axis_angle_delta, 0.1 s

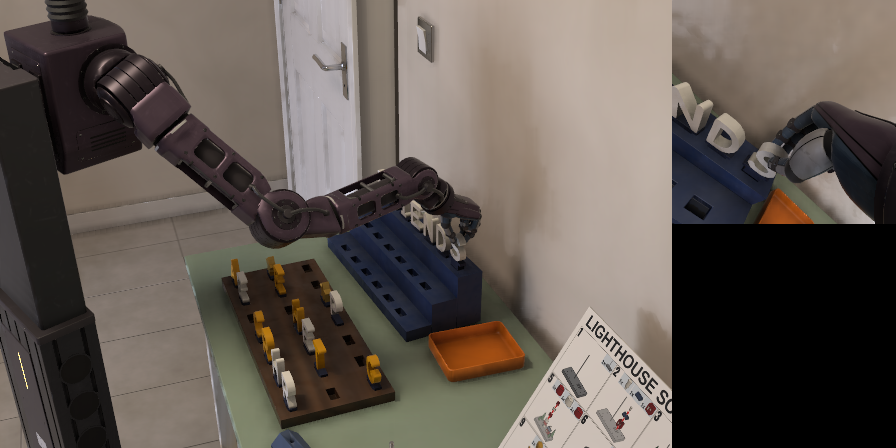R 575 -407 187, 12 7 -99, 96 -25 10, 8, tips 13 28 104, 20 48 106, 5 48 106, -8 36 47, -18 35 43. Base. Camera -541 -1447 1063, 54 69 -48, 77 -64 -4

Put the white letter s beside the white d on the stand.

position: 0.0 0.0 -0.4; gripper: 0.0; thumb: 0.1 2.1 -0.8; index: -0.2 -1.2 -0.5; middle: 0.0 -1.1 -0.6; ring: 0.0 0.0 0.0; little: 0.0 0.0 0.0
base: 0.0 0.0 0.0
